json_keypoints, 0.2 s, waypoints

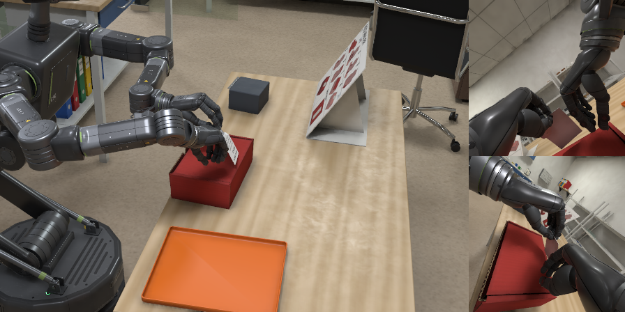R 647 -263 131, 13 23 -97, 48 84 26, 4, tips 15 37 125, 21 56 125, 4 56 125, -13 57 122, -27 59 109. L 650 -187 185, 79 -6 -61, -61 6 -79, 0, tips 15 -44 123, 20 -54 125, 1 -51 124, -11 -46 119, -27 -50 110. Base. Camera 954 -1633 1017, -14 84 -53, 98 19 4
{"right": {"points": [632.1, -289.7, 246.9, 641.6, -272.8, 127.9, 653.2, -252.4, 134.2], "thumb": [14.7, 37.1, 124.6], "index": [21.1, 56.4, 125.3], "middle": [4.3, 56.4, 125.4], "ring": [-12.6, 56.9, 121.8], "little": [-27.5, 58.7, 109.4]}, "left": {"points": [556.0, -179.5, 258.7, 644.3, -186.5, 177.2, 656.5, -187.6, 192.9], "thumb": [15.2, -44.3, 122.7], "index": [20.0, -54.0, 125.1], "middle": [1.3, -51.4, 124.2], "ring": [-11.5, -45.5, 119.3], "little": [-27.1, -50.3, 109.5]}, "base": [0.0, 0.0, 0.000]}

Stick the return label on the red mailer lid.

{"right": {"points": [632.0, -290.0, 246.8, 641.5, -272.9, 127.8, 653.2, -252.8, 134.0], "thumb": [14.5, 36.8, 124.6], "index": [21.1, 56.5, 125.3], "middle": [4.3, 57.2, 125.6], "ring": [-12.6, 56.4, 121.8], "little": [-27.0, 59.0, 109.4]}, "left": {"points": [556.5, -177.0, 259.1, 644.8, -183.9, 177.6, 657.1, -185.1, 193.3], "thumb": [16.2, -71.4, 107.7], "index": [19.7, -31.7, 114.0], "middle": [5.3, -37.5, 115.2], "ring": [-11.6, -46.0, 118.7], "little": [-27.0, -50.3, 109.5]}, "base": [-0.4, 0.7, 0.000]}
